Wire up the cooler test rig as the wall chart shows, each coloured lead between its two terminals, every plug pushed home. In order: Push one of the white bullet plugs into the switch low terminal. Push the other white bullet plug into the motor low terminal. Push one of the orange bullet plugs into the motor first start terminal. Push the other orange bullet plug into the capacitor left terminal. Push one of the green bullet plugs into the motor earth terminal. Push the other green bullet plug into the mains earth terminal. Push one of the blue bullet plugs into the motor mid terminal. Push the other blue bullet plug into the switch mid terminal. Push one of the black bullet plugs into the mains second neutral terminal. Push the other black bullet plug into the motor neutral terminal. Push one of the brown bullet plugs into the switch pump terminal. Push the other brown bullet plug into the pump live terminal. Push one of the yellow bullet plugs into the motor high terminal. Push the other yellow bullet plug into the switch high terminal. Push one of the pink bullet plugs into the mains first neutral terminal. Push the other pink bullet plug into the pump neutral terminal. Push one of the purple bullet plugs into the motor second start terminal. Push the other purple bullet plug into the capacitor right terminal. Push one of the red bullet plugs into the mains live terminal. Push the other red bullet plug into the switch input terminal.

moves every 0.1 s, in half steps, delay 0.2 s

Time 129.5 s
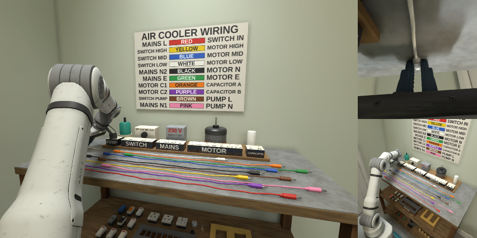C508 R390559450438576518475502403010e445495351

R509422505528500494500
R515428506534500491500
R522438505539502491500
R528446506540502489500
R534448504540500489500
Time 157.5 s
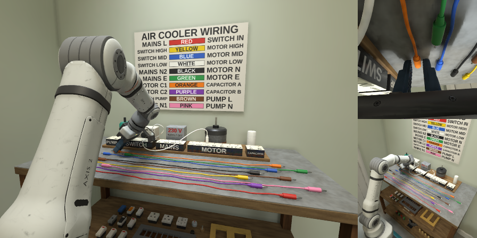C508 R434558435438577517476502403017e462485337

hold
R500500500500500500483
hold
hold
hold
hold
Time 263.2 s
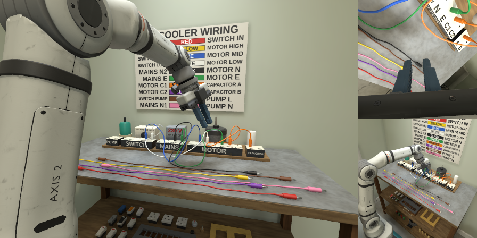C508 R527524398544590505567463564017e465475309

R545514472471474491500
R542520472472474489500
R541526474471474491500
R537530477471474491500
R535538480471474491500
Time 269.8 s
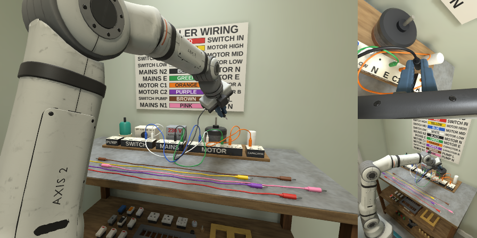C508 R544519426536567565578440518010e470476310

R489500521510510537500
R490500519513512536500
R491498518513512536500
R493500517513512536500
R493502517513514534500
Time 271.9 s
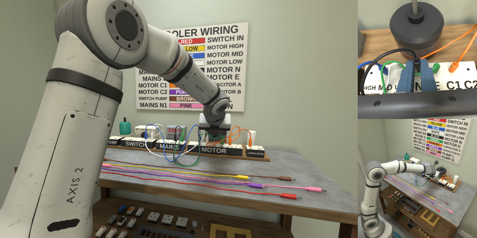C508 R538542431515564575598500481010e476478315

R498512499
R498514499
R498514499
R500516500
R500516500
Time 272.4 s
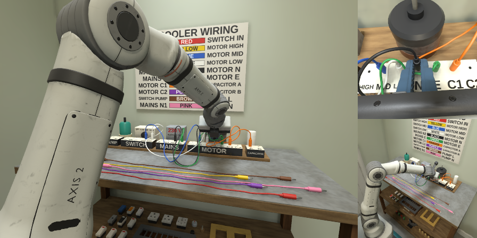C508 R538544431515564576598499481010e476478316

R500518500
R500522500
R500522500
R500526500
R500528500
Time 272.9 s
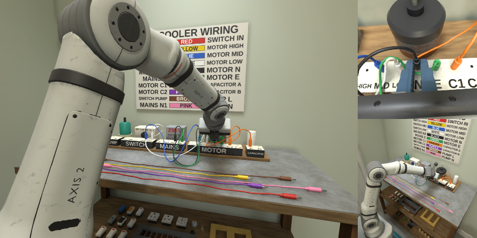C508 R538546431515563576598499482010e476479316

R502502501500500500500
R499500502496500503500
hold
hold
hold
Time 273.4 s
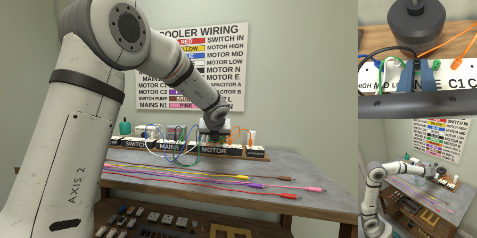C508 R538546431514564576598499482010e476479316

hold
R500502500
R500500500
R500498500
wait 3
R500500500499502502500
hold
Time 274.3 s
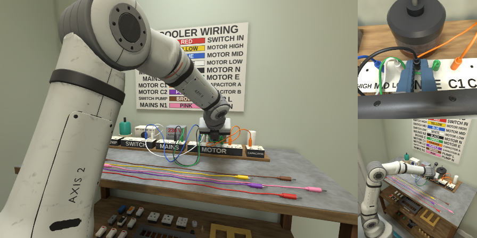C508 R538546431514564576598500482010e476479316

R500502500499500502500
R498506499
R498512499
R498516499
R498520499
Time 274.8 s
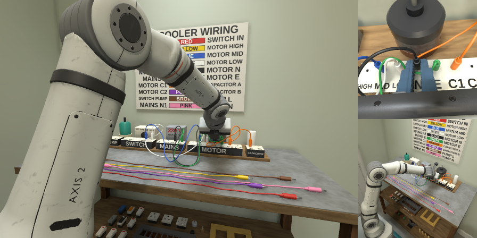C508 R538545431514564576598500481010e477479316

R498524499
R498528499
R498532499
R502502501497500501500
R500498500496500503500
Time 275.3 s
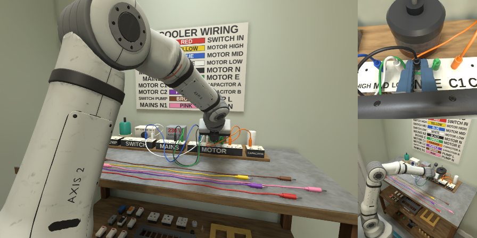C508 R538546430515562577598500481010e477479316

hold
hold
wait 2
R498498499499500502500
R498496499
hold
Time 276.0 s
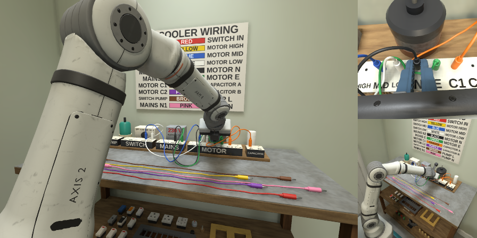C508 R538546431514564575598500482010e477479316

hold
hold
R498496499502500501514
R498496499502500501505
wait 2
R500498500
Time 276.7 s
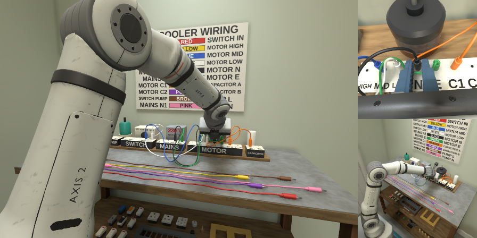C508 R538546431514564575598500482013e477479316

R498492499
R498490499
hold
hold
hold
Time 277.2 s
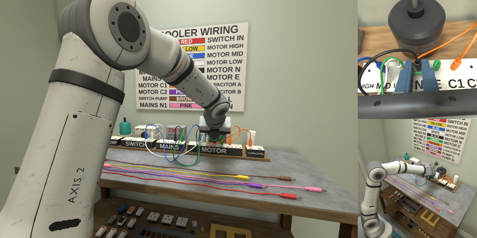C508 R537544430514564575598501482013e476479316

R500500500500502500493
R500500500500500500493
R500500500500500500493
R500500500500500500494
R500500500500500500495
R500500500500500500495
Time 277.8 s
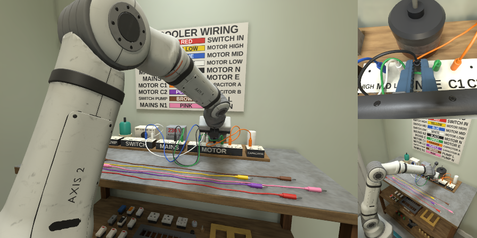C508 R537544431514564575598501481010e476479316

R500500500500500500495
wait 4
R500502500
R500506500
R500510500
R500516500
R500520500
R500524500
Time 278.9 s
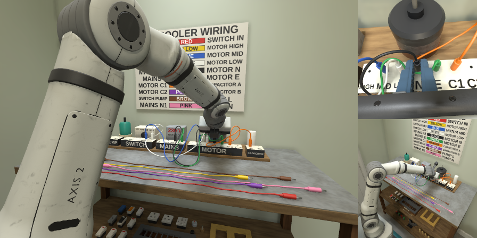C508 R537544430514563576598501481010e476479316

R500526500
R500528500
R501502503500500500500
R499502502496500503500
hold
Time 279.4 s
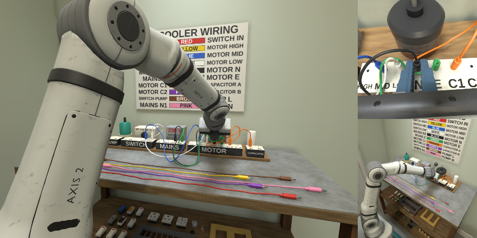C508 R538545430515562577598500481010e476479316

hold
hold
hold
R498502499497500501500
R498500499
R498498499
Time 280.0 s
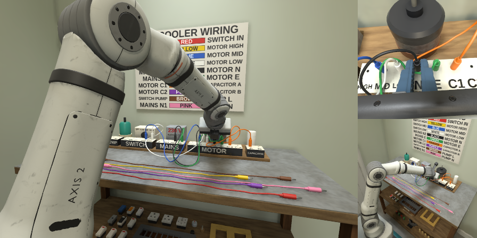C508 R538545431514563576598501481010e476479316

hold
hold
R498498499499500502515
R498498499499500502504
R498490492500500500507
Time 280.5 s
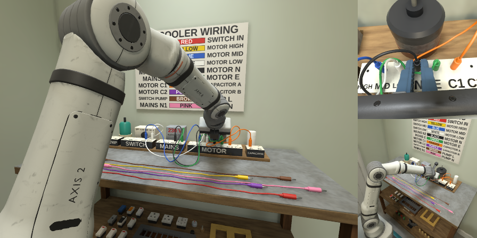C508 R538545431514564575598500481010e476479316

R493476478
R492462464498498499500
R490450454493494496500
R490448451486488492500
R490450454479482489500
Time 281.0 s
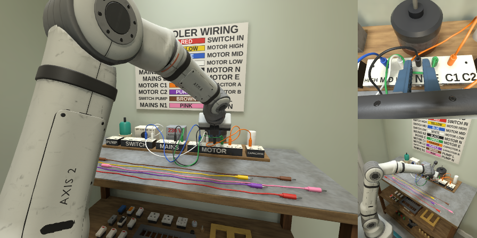C508 R536540426514565575598500482016e474477312

R495458466474480484500
R496464473473478483500
R496464473473478483500
R502466471473478483500
R508472468473478483500
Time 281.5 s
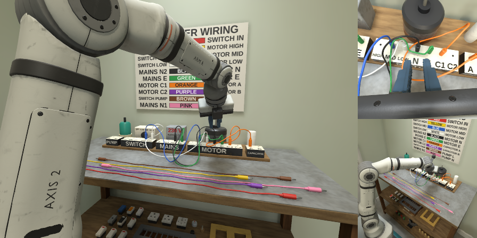C508 R535528416511577563599486500017e471476307

R514478465474478484500
R521486461474478484500
R525492461473478483500
R528498460473480483500
R530502461473480483500
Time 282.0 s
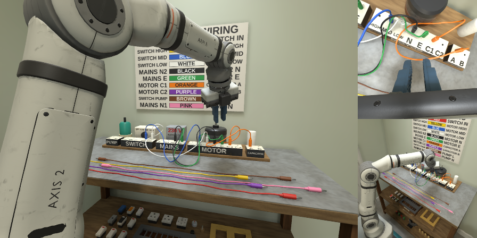C508 R538522407513588546594474524017e472476308

R531504460474478484500
R531506462473478483500
R531506462473478483500
R530506464473478483500
R533508463474478484500
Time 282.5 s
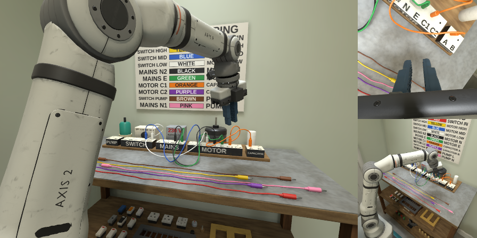C508 R546522397519594527582470548017e474477311

R533508463474478484500
R533508463473478483500
R532510465474480481500
R531514467474480481500
R530518469473478483500
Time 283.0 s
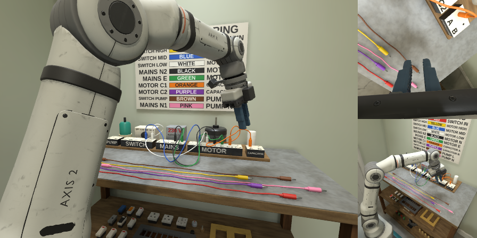C508 R555524388529595509566473570017e476478312

R530520469473478483500
R528522472473478483500
R526526473473478483500
R526530477474478484500
R524534481475478482500
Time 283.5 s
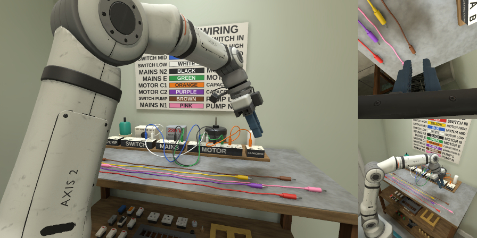C508 R562529380543590494547483586017e476478312

R520536483475478482500
R518544487474480484500
R519554490478482486500
R517560493483488489500
R514556496492494494500
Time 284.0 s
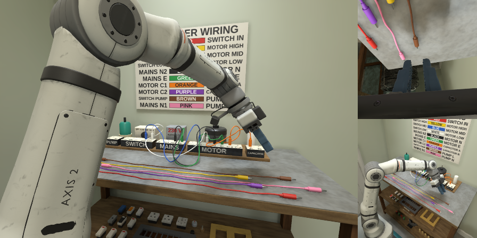C508 R568539376558580484528498596017e476478313

R508542498
R504520497
hold
hold
R515512497
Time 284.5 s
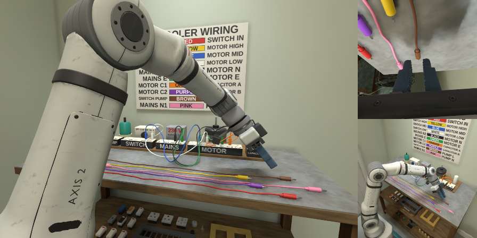C508 R571549375561577483524502597017e478479315

R529524493
R537532490
R534528491
R526524493
R515520497
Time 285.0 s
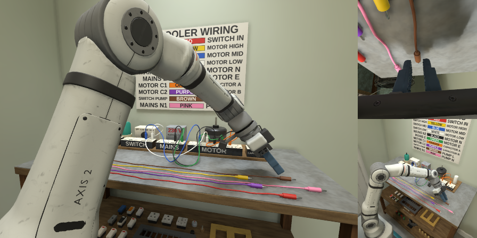C508 R576554374561577483524502597017e481480317

R505514498501500498500
R503512499
hold
hold
R500500500
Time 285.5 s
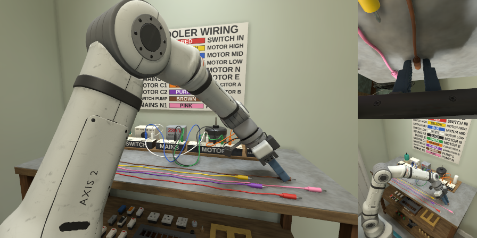C508 R579558373562577483524502597017e483481318

R500500500500500500483
hold
hold
hold
hold
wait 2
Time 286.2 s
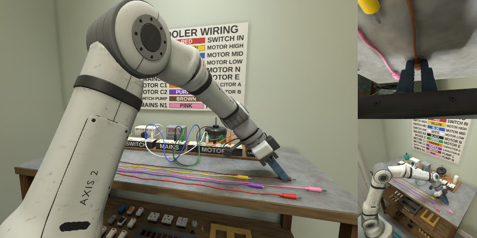C508 R579559373562577483524502597010e484481319

hold
R500472500
R500444500503500499500
R496416507511500497500
R493406517521500495500
R479404534531500494500
R463410548536500492500
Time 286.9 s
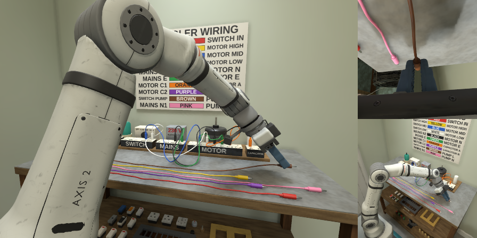C508 R579546374563577487524497597010e481480316

R448418560537500490500
R437428564534500491500
R425440564532498492500
R416450564532498492500
R410462563531500494500
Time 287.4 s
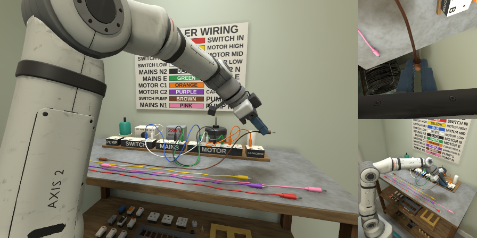C508 R567525387568572509523466591010e471476308

R405474563528500494500
R403486564528500499500
R401492563529500504500
R401498563531500510500
R399500562531502514500
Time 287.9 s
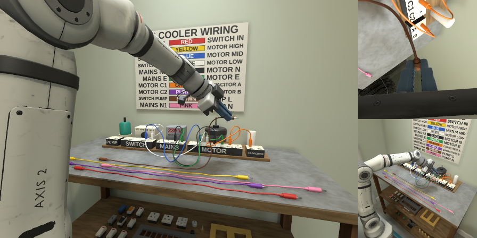C508 R543518403572564527521443579010e463474303

R399500557531502519500
R403500555530502525500
R406500550528504528500
R409500547524504531500
R409500544521504534500
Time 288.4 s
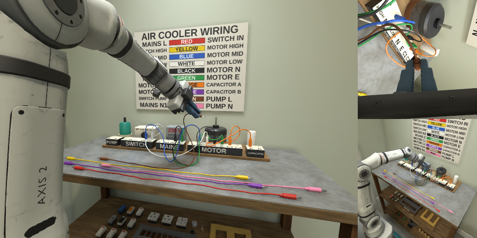C508 R517518418562565543533428561010e460474303

R407500543519504537500
R402500543516502538500
R401500542513500539500
R401498542511500540500
R401500542511500540500
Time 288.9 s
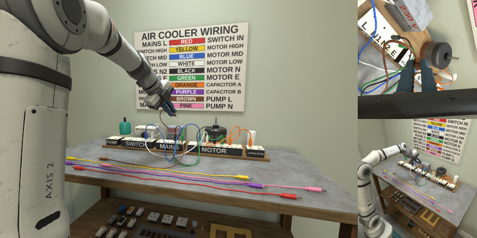C508 R493518429543573553557433547010e459475306

R401500542511500540500
R403500541511500540500
R409500543509502539500
R415500541509504539500
R425500539511506540500
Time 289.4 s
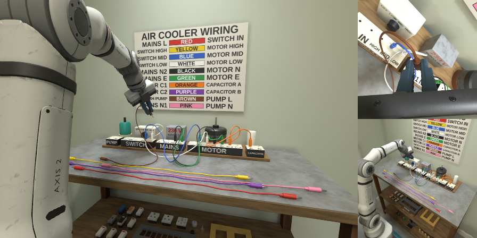C508 R467518440517578560578452541010e457476312

R432500539513508539500
R441500534512508538500
R447500531513508536500
R454500527514510537500
R457510525515512535500
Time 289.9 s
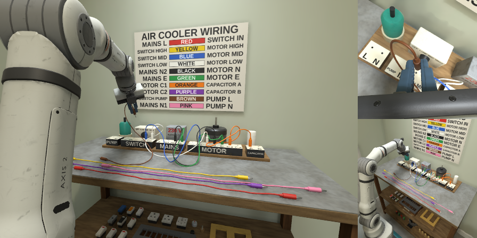C508 R449519450495575566592478532010e456477318

R467538519512516529500
R477564513509518521500
R488580505505514512500
R496582500
R499570497
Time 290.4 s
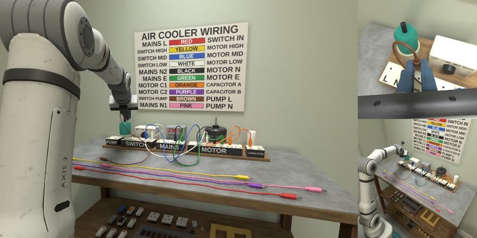C508 R440528455487565575598499518010e455478320

R501554498500500500500
R501528498
R500510500
R500500500
hold
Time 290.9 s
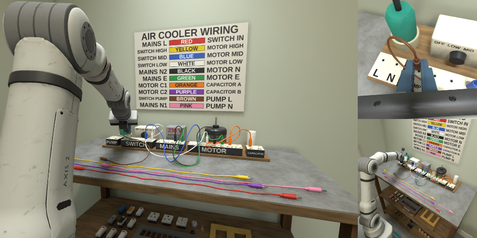C508 R440542455488564576599500516010e454479322

hold
R502504501
R501508503
R501512503
R500512500
R500512500
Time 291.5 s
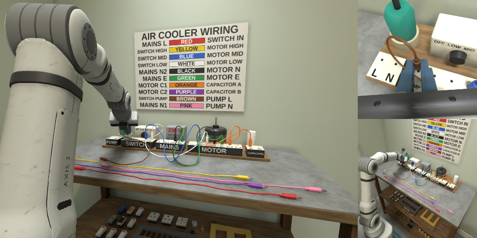C508 R440543455488564576599500516010e454479323

R500510500
R502514501
R501516503
R501516503
R502516501
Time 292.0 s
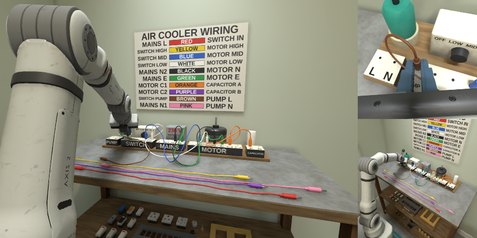C508 R440545455487564576599500516010e454479323

R502520501
R502522501
R501526503
R501524503
R501528503
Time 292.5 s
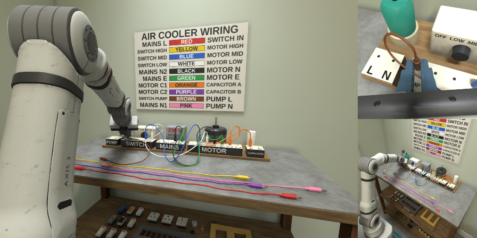C508 R440547455487563577599500516010e454479324

R501502503500500500500
R501502503496500500500
hold
hold
hold
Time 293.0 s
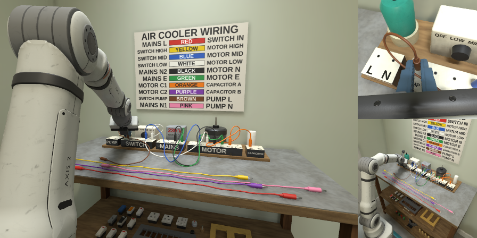C508 R440547455487563576599500516010e454479324

hold
R501500503498500499500
hold
R501498503
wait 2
R501498503500500500515
R501498503500500500507
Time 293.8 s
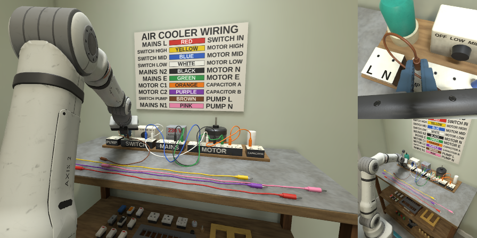C508 R440547455487564575599500516010e454479324

hold
R500500500
R500492491
R503478477
R505462464498504504500
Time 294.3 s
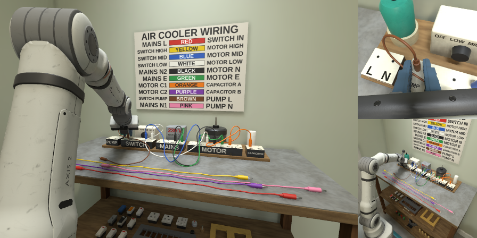C508 R440547455487564575599500516017e454479324

R506454458494510508500
R505456460488516514500
R507462465483522518500
R505468473480524521500
R503472477479524523500
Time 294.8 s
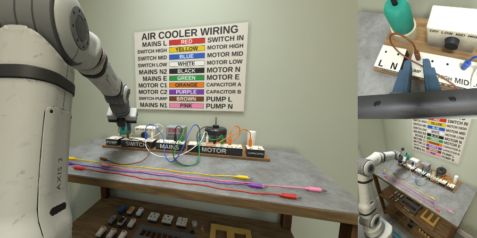C508 R441537446489568573599508508017e455476315

R501472480479526523500
R501472480479526523500
R500474482479524523500
R501474480479524523500
R501476478480524521500
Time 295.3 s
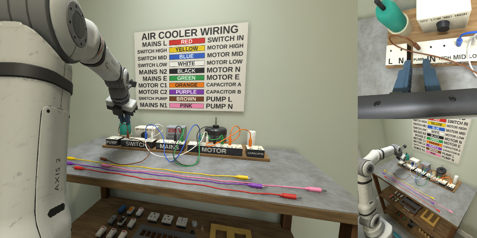C508 R442530441489578562595527482017e455476313

R502478471480526521500
R503482470481526524500
R502486467481524524500
R501490464479524523500
R502494462479524523500
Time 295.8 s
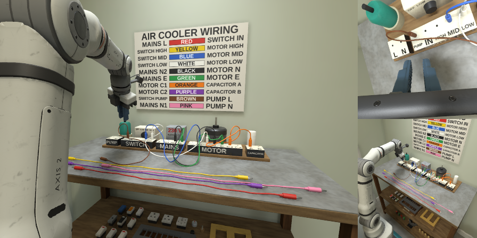C508 R442524434485585550581540456017e456476313

R502498462479526523500
R502502462480526521500
R500504462480524521500
R500506462481524524500
R501508464479524523500
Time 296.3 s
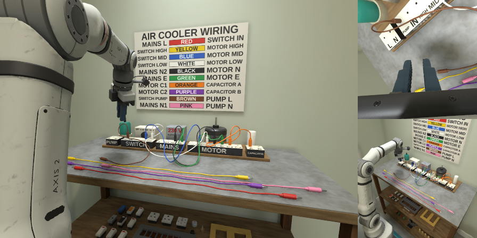C508 R442523425478590538560543433017e457476311

R498512465479524523500
R499514468479524523500
R499516468479526523500
R497518471480526521500
R496522473480524521500
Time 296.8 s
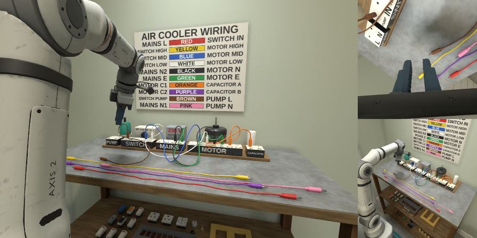C508 R442525416466590528534539415017e458475308

R494526477481524524500
R492530480481524524500
R492530485479526523500
R490530488480524521500
R493532492479524523500
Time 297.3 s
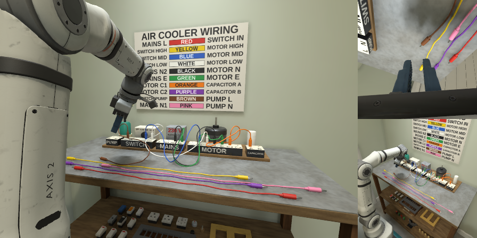C508 R441532410454586521507527404017e459475306

R492532494479524523500
R490536497482524522500
R488542498483522520500
R489550499487518516500
R489554503492510507500
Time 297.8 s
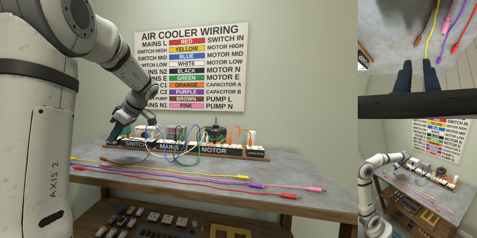C508 R439540409442579518482508402017e460475309

R492542502496504503500
R495520502
hold
hold
hold
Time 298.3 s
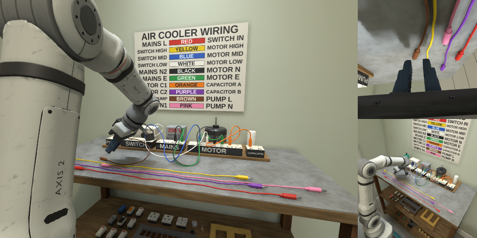C508 R437550409438577517475502403017e461476312

R497504501500510500500
R493508501500522500500
R489508499500528500500
R489506499500528500500
R488508501500528500500
R487510502503526499500
